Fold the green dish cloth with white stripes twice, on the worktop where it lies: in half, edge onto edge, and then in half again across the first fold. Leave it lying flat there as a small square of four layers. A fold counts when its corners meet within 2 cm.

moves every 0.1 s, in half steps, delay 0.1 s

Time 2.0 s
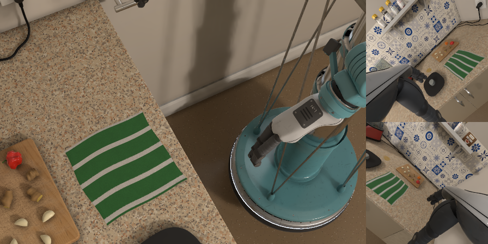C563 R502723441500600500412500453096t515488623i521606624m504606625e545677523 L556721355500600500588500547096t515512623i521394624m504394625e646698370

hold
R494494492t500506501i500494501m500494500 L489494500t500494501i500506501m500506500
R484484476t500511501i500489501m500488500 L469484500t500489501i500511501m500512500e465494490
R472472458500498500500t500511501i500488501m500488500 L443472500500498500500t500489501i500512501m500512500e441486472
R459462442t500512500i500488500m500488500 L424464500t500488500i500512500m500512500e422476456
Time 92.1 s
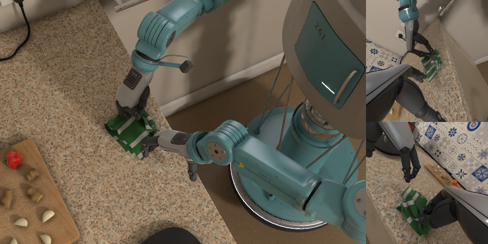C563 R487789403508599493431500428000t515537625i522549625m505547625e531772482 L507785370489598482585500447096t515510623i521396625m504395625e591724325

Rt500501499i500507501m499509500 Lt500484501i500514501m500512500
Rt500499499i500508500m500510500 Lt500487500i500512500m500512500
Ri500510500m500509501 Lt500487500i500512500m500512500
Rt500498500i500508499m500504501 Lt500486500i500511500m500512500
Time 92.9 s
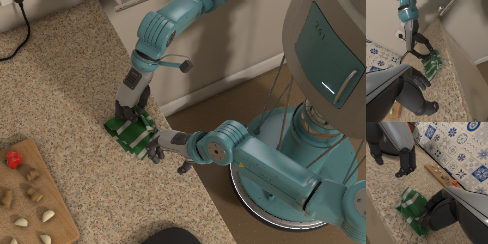C563 R487789403508599493431500428008t515536625i521559626m504558625e531772482 L507785370489598482585500447035t515478624i521429626m504426625e591724325

Lt500498500i500505500m500505500
Lt500497500m500504500
Lt500498499i500504499m500501499
Lt500499500i500501500m500502500
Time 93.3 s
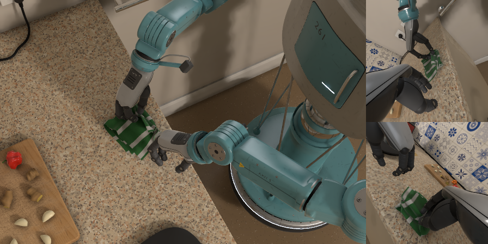C563 R487789403508599493431500428007t515536625i521558626m504558625e531772482 L507785370489598482585500447025t515473624i521434625m504433625e591724325

Rt500496500i500503500m500504500 Lt500498500i500502500m500501500
Lt501495499i500504499m500502500
Rt500497500 Lt500499500i501500500m500501500
Lt500501500i500498500
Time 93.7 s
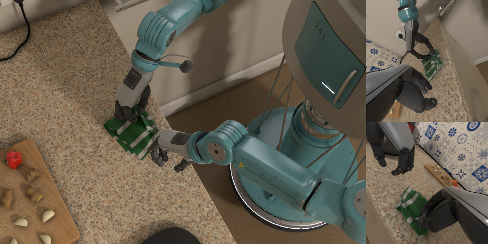C563 R487789403508599493431500428014t515532625i521561626m504561625e531772482 L507785370489598482585500447019t515470624i521437625m504435625e591724325

Rt500497500i500504500m500504500 L500498500500494500500m500499500
R500498500m500503500 L499494499501486499500
R500490503t500496500i500504500m500504500 L496488499503476500500
R499474504499500501500t500493500i500506500m500506500 L492486500503468500500
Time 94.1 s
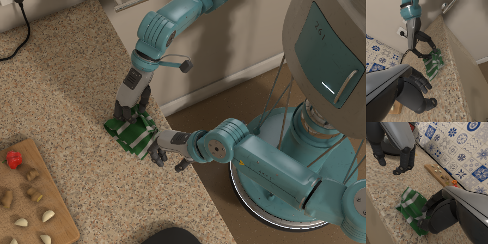C563 R487788403508599493431500428020t515529625i521565626m504565625e531772482 L507783370491598482589500455023t515472624i521434625m504434625e591724325

R494456511497494506500 L490486501504464499500
R487440521493486513500 L490488501504462499500
R484440530490482516500 L490490501503462500500
R483452531487480518500 L490490504503464500500
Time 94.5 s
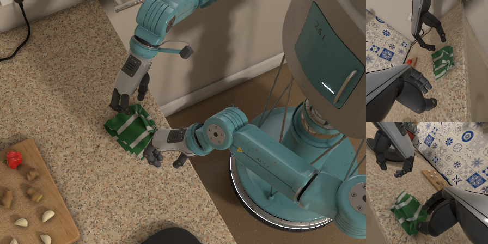C563 R484777407501599488437491423031t515524625i521570626m504570625e528769486 L505781370496599484598501481024t515472624i521434625m504434625e588724328

R483466531484478518500 L489492506503464500500
R483476531484476518500 L489494506503462500500e476494524
R483480531483476517500 L489496506503462500500
R483486531482478516500 L487496507501462501500
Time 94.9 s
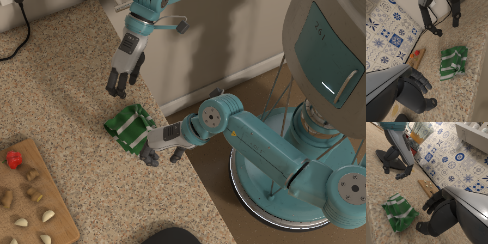C563 R480771413491597476453475415031t515524625i521570626m504570625e528769496 L503779371501599486600501508024t515472624i521434625m504434625e583723333

R486488528483482514500 L487498510501464501500
R489494523487486510500 L487498510501464501500
R493496513493490507500 L487500510503462503500
R494498506 L486502511503462503500
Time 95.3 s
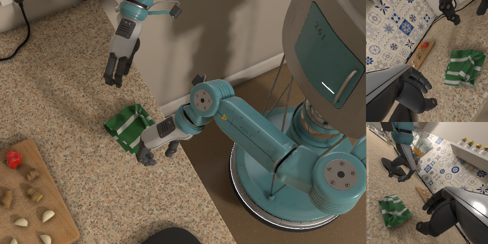C563 R478769417486593466465463414031t515524625i521570626m504570625e530770503 L500779373503599488594501535024t515472624i521434625m504434625e578725339

R499500501 L487504513501462501500
L486506514501464501500
L486508514501464501500e475502548
L486510514500462503500e476504552
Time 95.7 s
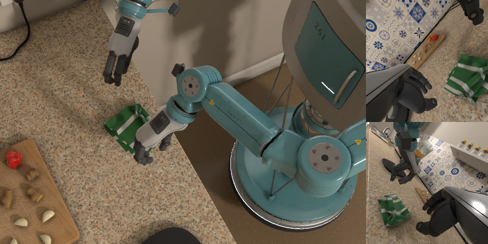C563 R477769418486593466465463414031t515524625i521570626m504570625e530770503 L497781376505599491579502561024t515472624i521434625m504434625e572726349

L484514516500462503500e476508558
L483520520500464503500
L484522518500468503500
L489520517500474503500
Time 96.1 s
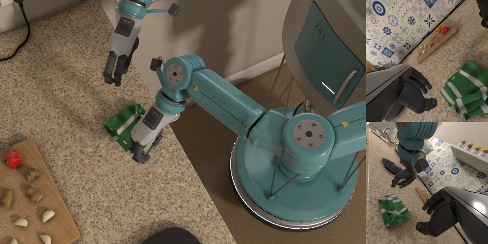C563 R477769418486593466465463414031t515524625i521570626m504570625e530770503 L494784380505600492563503578024t515472624i521434625m504434625e568728361

L494516511500482500500
L497508506
L499502501
hold
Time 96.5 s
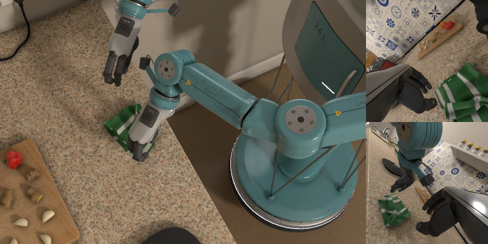C563 R477769418486593466465463414031t515524625i521570626m504570625e530770503 L493786381506600493556502583024t515472624i521434625m504434625e567730366

hold
L499514501497500503500
L499526501
L500530503497500503500
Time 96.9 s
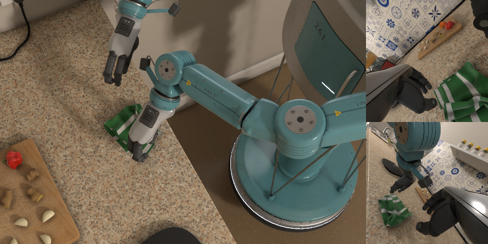C563 R477769418486593466465463414031t515524625i521570626m504570625e530770503 L493789381505600492556504582024t515472624i521434625m504434625e567731367

L500526500
L500520500
L500514500
L500508500
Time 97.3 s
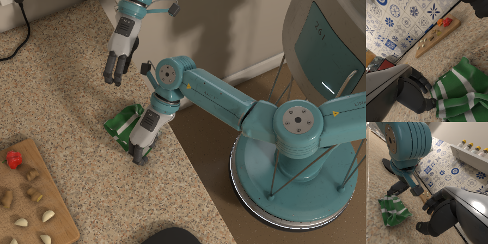C563 R478769418486593466465463414031t515524625i521570626m504570625e530770503 L493793381504599491556505582023t515472624i521434625m504434625e567733368

L500510500e503516500
hold
L501510499t501501501
Lt502501501
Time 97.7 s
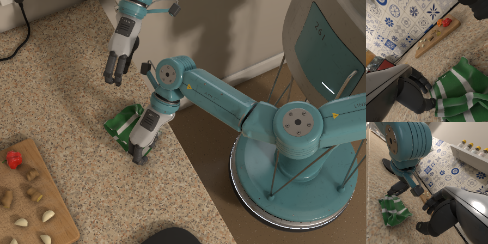C563 R478769418486593466465463414031t515524625i521570626m504570625e530770503 L493793382504600491557505582023t514472624i521434625m504434625e567735368

hold
Lt502502501
Lt501496500i500504500m500505500
hold
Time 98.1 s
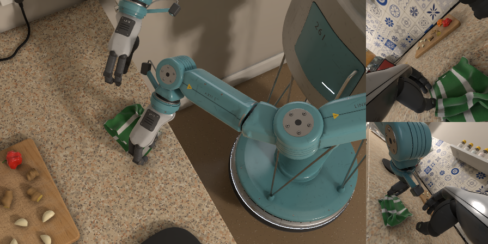C563 R478769418486593466465463414031t515524625i521570626m504570625e530770503 L493793382504600491557505582022t514471624i521434625m504434625e567735368

Li500504500m500505500
Lt501495500i500504500m500505500
L500510497499500499500i500504500m500505500
Lt501495500i500504500m500505500
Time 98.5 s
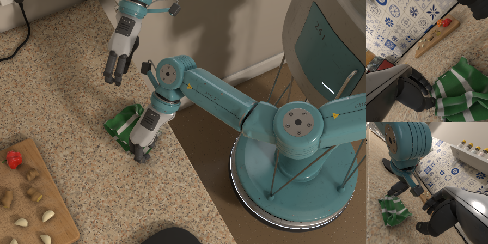C563 R478769418486593466465463414031t515524625i521570626m504570625e530770503 L493792382504600491557505582014t514469625i521440625m504441625e567735368

Lt501494500i500505500m500505500
Lt501493500i500505500m500505500
Lt501492499i500505500m500505500
L500512494t501491499i500505500m500505500
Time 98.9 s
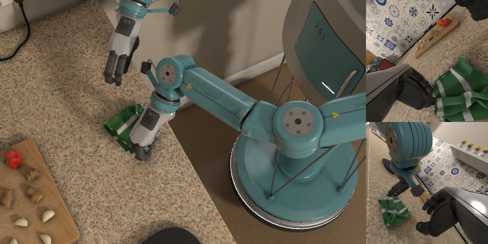C563 R478769418486593466465463414031t515524625i521570626m504570625e530770503 L493792382505600491557504582005t514466625i521445625m504447625e567735368

Lt502491499i500505500m500505500
Li500505500m500505500
Lt502492500i500506499
Lt501493499
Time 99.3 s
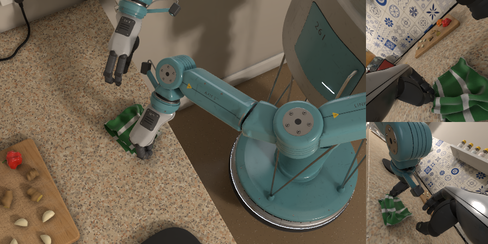C563 R478769418486593466465463414031t515524625i521570626m504570625e530770503 L493792382504600491557505582000t514461625i521450625m504452626e567735368

Lt501492499
Lt502493497i500503499m500503498
Lt502489496i499505498m501504498
Lt503485495i499509496m501505497
